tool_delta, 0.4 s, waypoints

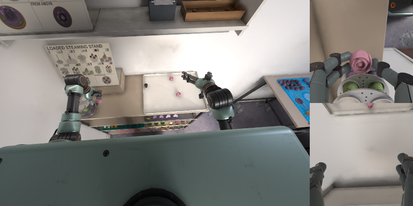R 237 459 404, -7 42 90, -100 0 -7, 126, tips 0 -75 146, 12 74 147, -12 74 147. L -416 673 341, 0 100 0, 0 0 -100, 33, tips 0 25 145, 12 -25 146, -12 -25 146. Base. Camera 1658, 0 90 44, 100 0 0

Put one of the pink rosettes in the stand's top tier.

R500500500500500500500t500500500i500500500m500500500 L475497452500500508485t500490497i500509498m500507498 B500500500
